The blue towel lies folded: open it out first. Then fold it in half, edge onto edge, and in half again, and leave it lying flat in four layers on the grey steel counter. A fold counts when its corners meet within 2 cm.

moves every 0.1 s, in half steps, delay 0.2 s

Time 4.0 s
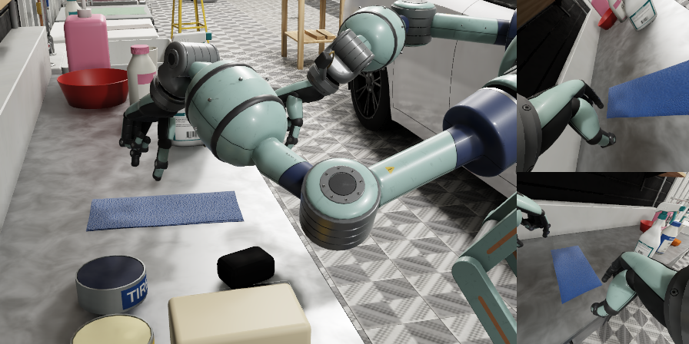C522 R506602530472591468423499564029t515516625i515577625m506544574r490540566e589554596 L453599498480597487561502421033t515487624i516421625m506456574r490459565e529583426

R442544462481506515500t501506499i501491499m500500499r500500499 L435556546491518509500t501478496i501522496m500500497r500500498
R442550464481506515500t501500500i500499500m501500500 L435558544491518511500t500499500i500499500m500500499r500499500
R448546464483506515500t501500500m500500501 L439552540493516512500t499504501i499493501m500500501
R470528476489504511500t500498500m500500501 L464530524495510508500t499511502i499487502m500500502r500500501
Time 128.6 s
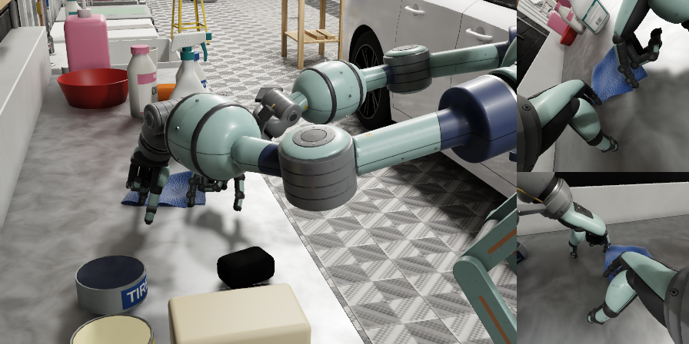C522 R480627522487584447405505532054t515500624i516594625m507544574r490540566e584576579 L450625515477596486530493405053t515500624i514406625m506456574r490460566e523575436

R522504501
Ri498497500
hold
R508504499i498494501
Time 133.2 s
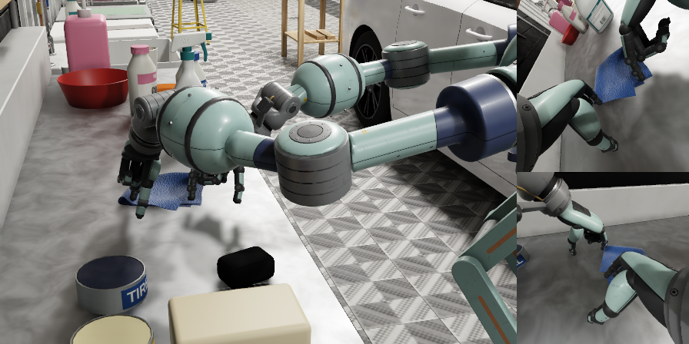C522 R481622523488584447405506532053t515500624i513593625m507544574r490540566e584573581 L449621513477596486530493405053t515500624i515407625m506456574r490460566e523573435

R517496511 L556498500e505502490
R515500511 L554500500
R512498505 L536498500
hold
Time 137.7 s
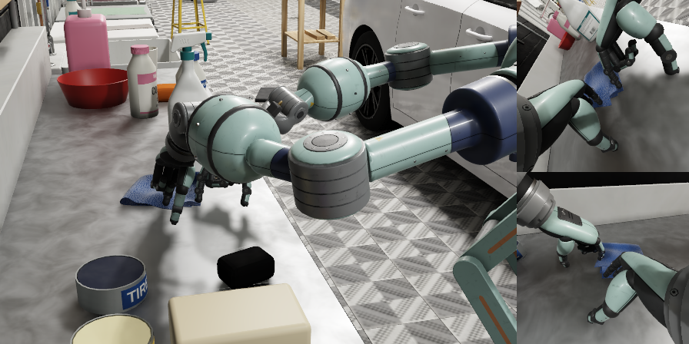C522 R483626527487584447405505532053t515500624i515593626m507544574r490540566e586575586 L461625514477596487530494405053t515500624i516406625m506456574r490460566e526575428

hold
hold
R506492498i499499499 L502490498i500502500
R504480496 L500476498
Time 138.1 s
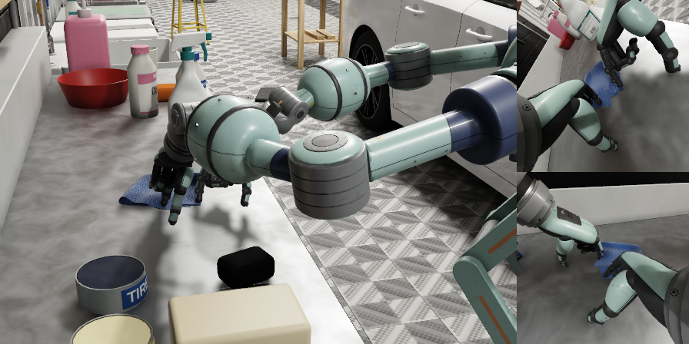C522 R483626527487584447405505532053t515500624i515593626m507544574r490540566e586575586 L460625514477596487530494405053t515500624i515406626m506456574r490460566e526575428

R497482488 L488470501i500501499
R489490477i501501500 L476474504i500499499
R491496477i501501500 L468484506
R495500484 L461492507
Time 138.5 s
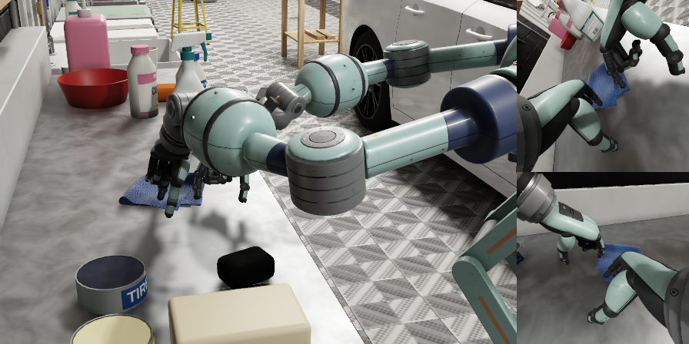C522 R482624524488584447405507532053t515500624i514592625m507544574r490540566e584574582 L458620514477596486530494405053t515500624i515408625m506456574r490460566e525573430

R501506492 L463500508
R504510498 L471504508
R506514498 L486502505
R508514497 L498500500
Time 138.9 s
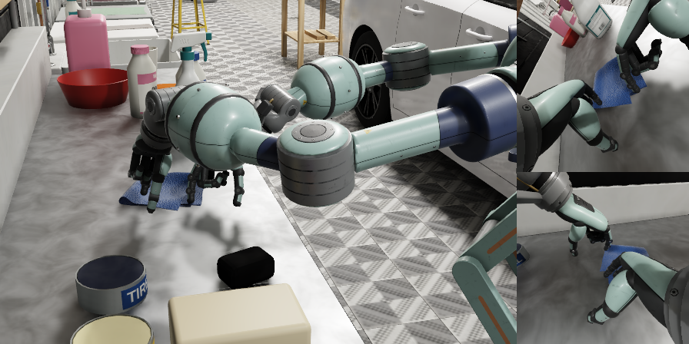C522 R480625523488584447405507532053t515500624i515593625m507544574r490540566e583574579 L449620516477596486530493405053t515500624i515407625m506456574r490460566e522573437

R508508497
hold
hold
hold
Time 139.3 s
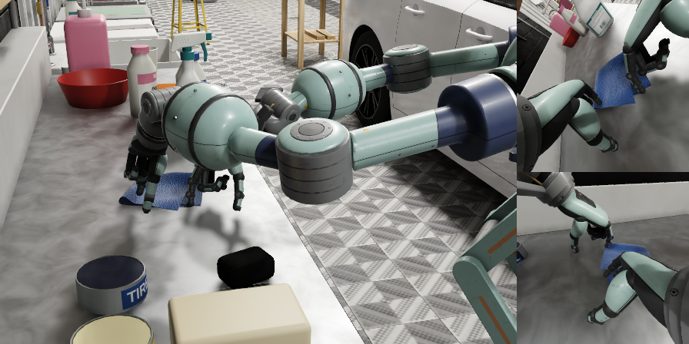C522 R480627522487584447405506532054t515500624i516594625m507544574r490540566e584575579 L449620516477596486530494405053t515500624i515407625m506456574r490460566e522574438

Ri499500501
L502500498
L498506502
Ri498500500 L494514506
L496518506
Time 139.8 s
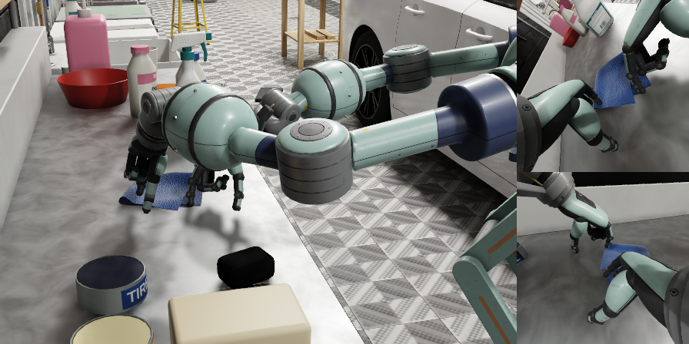C522 R480627523487584447405505532053t515500624i516593626m507544574r490540566e584575579 L449621517477596486530494405053t515500624i515407625m506456574r490460566e522574439

L498516500
L502514498
Ri498501499 L502510498
hold
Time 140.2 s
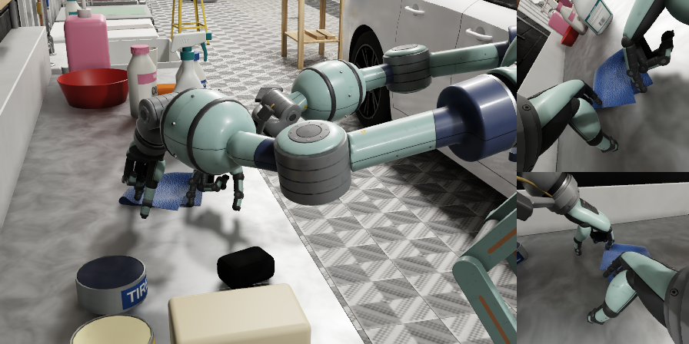C522 R480627522487584447405505532053t515500624i515593626m507544574r490540566e584575579 L447624518477596486530494405053t515500624i515407625m506456574r490460566e522575440

L500504498
L496504500
L492504499
L490502499
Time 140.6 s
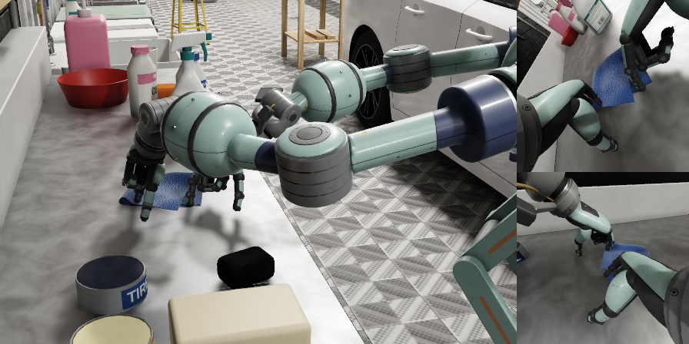C522 R480627522487584447405505532054t515500624i515594625m507544574r490540566e584575579 L447625518477596487530494405053t515500624i515407625m506456574r490460566e522576440

Ri498499500 L488502499i500499501
hold
hold
hold
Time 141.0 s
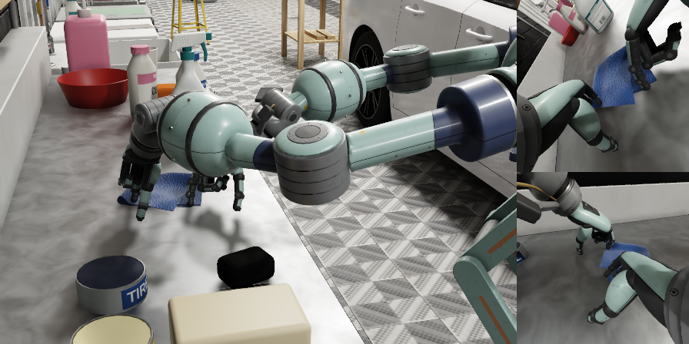C522 R480627522487584447405505532054t515500624i515594625m507544574r490540566e584575579 L445625518477596487529494405053t515500624i515407626m506456574r490460566e521576443

hold
R508506501i499498500 L500506496
R508508501 L502508496i500498499
hold
Ri498497500 L498508498
L496508500
